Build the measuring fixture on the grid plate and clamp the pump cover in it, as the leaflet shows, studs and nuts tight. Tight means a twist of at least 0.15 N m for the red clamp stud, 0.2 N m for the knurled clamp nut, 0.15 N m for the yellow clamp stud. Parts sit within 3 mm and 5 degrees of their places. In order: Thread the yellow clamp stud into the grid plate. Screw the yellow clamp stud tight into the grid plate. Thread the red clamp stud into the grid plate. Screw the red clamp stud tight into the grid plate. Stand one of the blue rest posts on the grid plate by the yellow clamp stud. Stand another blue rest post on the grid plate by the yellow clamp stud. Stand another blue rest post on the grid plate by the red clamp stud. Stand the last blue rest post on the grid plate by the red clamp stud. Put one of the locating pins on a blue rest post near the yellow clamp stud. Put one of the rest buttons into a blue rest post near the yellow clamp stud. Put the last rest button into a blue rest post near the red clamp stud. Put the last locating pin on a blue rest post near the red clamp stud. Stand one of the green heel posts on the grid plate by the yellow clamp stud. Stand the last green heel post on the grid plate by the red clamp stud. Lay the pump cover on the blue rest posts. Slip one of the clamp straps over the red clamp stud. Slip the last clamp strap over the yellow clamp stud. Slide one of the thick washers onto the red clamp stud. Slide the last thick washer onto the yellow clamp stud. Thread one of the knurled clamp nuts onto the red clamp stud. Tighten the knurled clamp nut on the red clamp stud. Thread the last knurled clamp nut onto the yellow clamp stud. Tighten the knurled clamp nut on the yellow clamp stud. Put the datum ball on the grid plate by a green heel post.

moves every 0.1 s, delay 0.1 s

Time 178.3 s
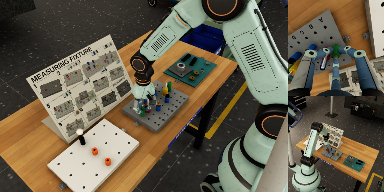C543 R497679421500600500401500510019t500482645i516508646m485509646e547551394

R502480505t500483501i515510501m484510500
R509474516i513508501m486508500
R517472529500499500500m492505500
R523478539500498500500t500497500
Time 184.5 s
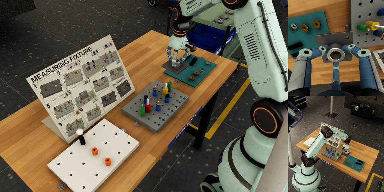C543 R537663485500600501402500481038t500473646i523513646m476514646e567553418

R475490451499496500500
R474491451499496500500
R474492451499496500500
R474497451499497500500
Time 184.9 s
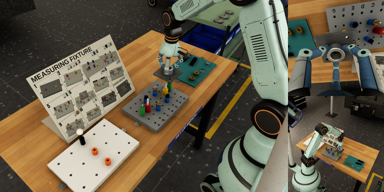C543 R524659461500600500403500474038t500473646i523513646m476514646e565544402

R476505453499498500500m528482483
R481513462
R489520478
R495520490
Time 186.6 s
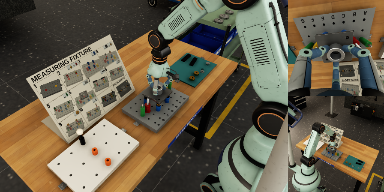C543 R513669442500600499403500474038t500473646i523513646m476514646e559546399

R500504500
R500504500
R500504500
R500505500
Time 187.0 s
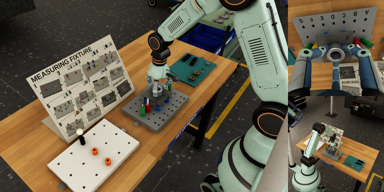C543 R513671442500600499403500474038t500473646i523513646m476514646e558547400

R500504500
R500503500
hold
hold
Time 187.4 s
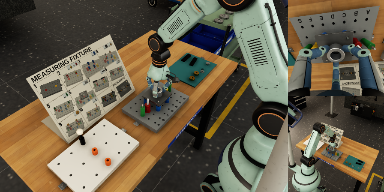C543 R513672442500600500403500474041t500471646i524514646m475514646e557547400

Rt500512495i484492493m516491493
Rt500501500i499500500m501500500
R500502500t500498500i502501500m498501500
R500499500t500496500i503502500m497502500
R500491500t500493500i507504500m494503500
R500483500t500492500i507504500m494503500
R500481499t500496500i505503500m496502500
R500483499
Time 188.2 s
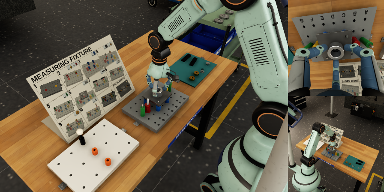C543 R513669442500600500403500474053t500465646i530517646m470517646e559546399

R500491500
hold
R500500500
hold
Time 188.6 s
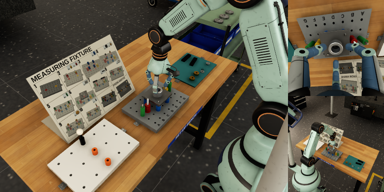C543 R513664441500600500403500474057t500464646i532518646m468518646e561544397

Rt500500501
Rt500493503i505503502m494504502
Rt500480504i518511504m482511504
Rt500467502i529517502m471517502
Rt500465499i530517499m471517499
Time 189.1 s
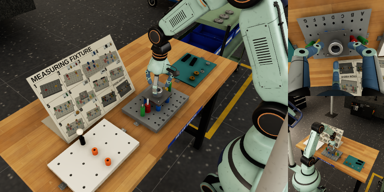C543 R513664441500600500403500474082t500450650i542524650m458524650e561544397

Rt500474496i524513496m477514496
hold
Rt500494498i506504498
hold
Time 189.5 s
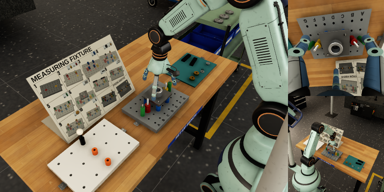C543 R513664441500600500403500474142t500419647i570540647m430541647e561544397

Rt500499500m499500500
R501498501t500509501i493496500m507495500
R501491503t500514500i490494500m511493500
R504485509500502500500i490494500m510494500
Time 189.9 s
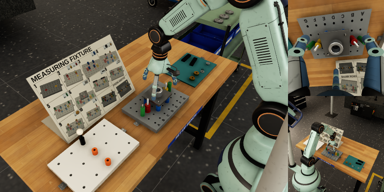C543 R513663442500600500403500474132t500426647i564537647m436537647e561544397

R511486522500508500500t500508499i491495499m510495499
R518492535500517500500t500505500i491495500m510494500
R520500540500530500500t500505500i490494500m510494500
R519505538500539500500t500505500i490494500m511493500
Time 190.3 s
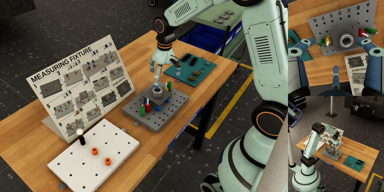C543 R520659455500600499400500501108t500435647i553531647m448530647e564544401

R517506535501542500500t500507500i490494500m511494500
R516506533501544500500t500508500i490494500m511494500
R515506530500544500500t500509500i490494498m511494496
R514506528500543500500t500509500i490494494m510494492
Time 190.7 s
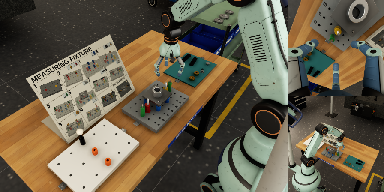C543 R527661468499600500416500555086t500443647i543525647m459524646e564547407

R514506527500543499500t500509500i490494490m511493487
R513506526501544499500t500508500i490494488m504498494
R512506525501543500500t500512494i496498494m503498494
R513506526501544500500t500512490i497498495m502499497
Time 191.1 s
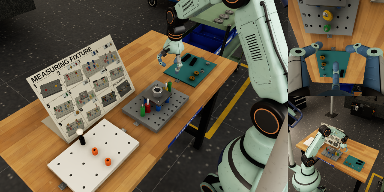C543 R533664480500600500476500597058t500456646i529516635m470517635e565553416

R513505525500543500500t500512488
R512505525500543500500t500509494i496498497m504498498
R513505526501544500500t500499502i499500500m500500499
R513505525501544500500t500500499
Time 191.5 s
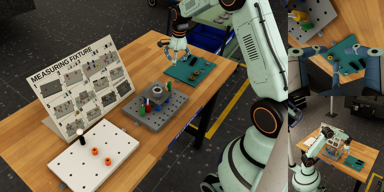C543 R539666491500600500540500592046t500468636i526515632m474515632e567558423

R513505524500544500500t500502497i497498499m503499499
R512506525500544500500t500509496i490494495m510494496
R513506527501544500500t500500499i501501500m499500501
R513506527501543500500t500498499
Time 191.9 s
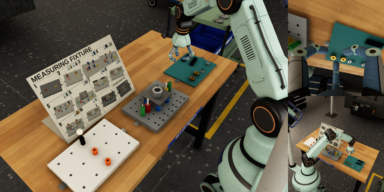C543 R544668501500600500584501555036t500472634i522512630m478513630e568562429

R514506528500543500500
R515507529500543500500m497502501
R516507532500543500500
R517509535500544500500
